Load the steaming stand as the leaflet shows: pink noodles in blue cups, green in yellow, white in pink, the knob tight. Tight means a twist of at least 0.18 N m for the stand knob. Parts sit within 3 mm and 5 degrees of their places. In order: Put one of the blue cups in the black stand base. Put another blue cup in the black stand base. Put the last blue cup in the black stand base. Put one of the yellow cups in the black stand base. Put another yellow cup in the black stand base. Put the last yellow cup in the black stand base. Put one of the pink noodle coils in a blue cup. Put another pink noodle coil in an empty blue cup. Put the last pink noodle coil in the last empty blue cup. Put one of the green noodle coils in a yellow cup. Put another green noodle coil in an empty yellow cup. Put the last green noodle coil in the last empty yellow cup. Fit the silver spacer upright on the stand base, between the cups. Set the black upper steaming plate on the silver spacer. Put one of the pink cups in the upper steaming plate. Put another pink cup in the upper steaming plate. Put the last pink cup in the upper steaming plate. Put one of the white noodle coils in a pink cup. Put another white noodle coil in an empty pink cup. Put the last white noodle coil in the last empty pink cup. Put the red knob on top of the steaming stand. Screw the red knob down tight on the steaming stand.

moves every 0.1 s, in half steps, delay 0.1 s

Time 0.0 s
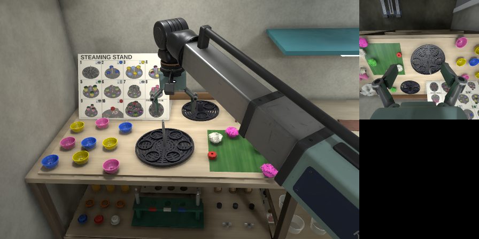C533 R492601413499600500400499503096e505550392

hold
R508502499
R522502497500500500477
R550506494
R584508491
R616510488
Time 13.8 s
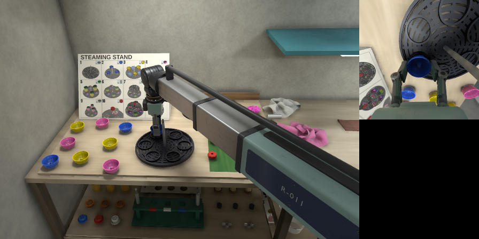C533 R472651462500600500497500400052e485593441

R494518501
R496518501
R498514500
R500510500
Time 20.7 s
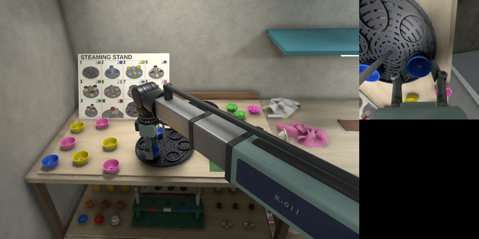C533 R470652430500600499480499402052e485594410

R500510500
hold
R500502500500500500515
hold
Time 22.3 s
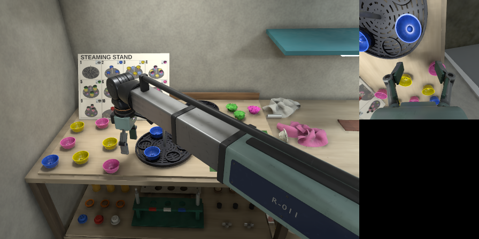C533 R447642428497600500481499402073e469586409

R337492493501498508500
R337498493501498508500
R339502493501498508500
R337508491501498508500
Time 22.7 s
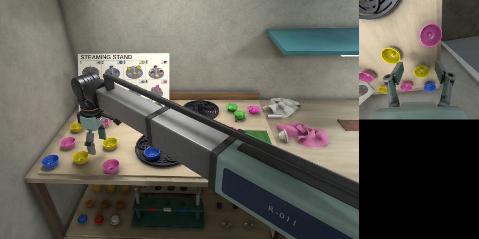C533 R419641426493600501482499402073e445585409

R339512491502498510500
R347520489501498508500
R359524492501498508500
R383530492501498508500
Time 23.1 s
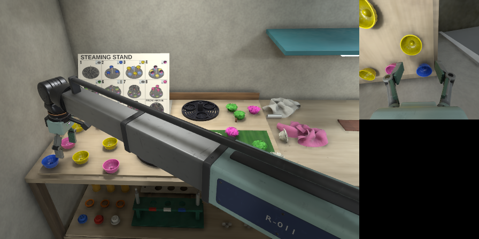C533 R393643425489599501483499401073e422587409

R410534496
R445532496
R471528498
R490520500
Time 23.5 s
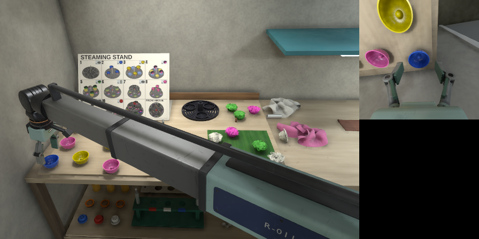C533 R378649424486599502484499401073e407592408

R498510498
hold
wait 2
R500504502
R500510502
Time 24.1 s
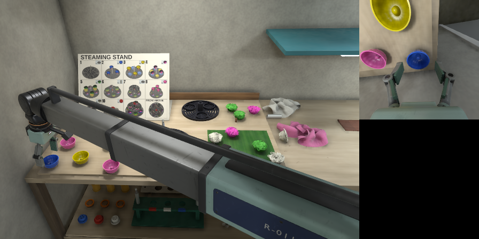C533 R377651424485599502484499401073e406594408

R500516502
R500520502
R498520502
R498518502
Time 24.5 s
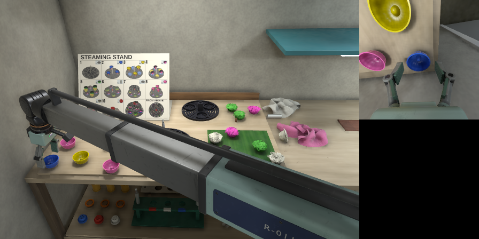C533 R377653424486599502484499401073e406596408

R500514500
R500510500500500500476
hold
hold
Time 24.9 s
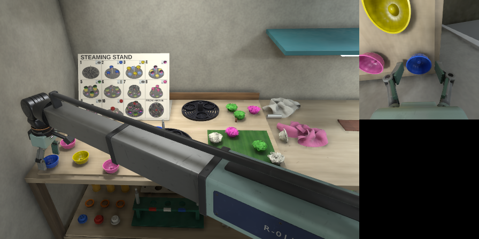C533 R377656424485599502484499401073e406598408

hold
hold
hold
R502500498
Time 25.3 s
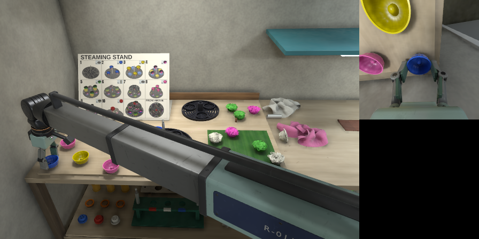C533 R377656424485599502484499401053e406598408

R504490497
R509480493
R531464481
R558454469
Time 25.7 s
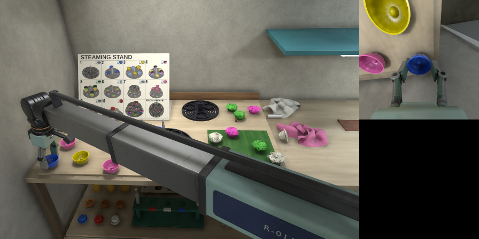C533 R378654423486599502484499401053e406597408

R593448457
R618448453
R637454456
R644458465500502500500
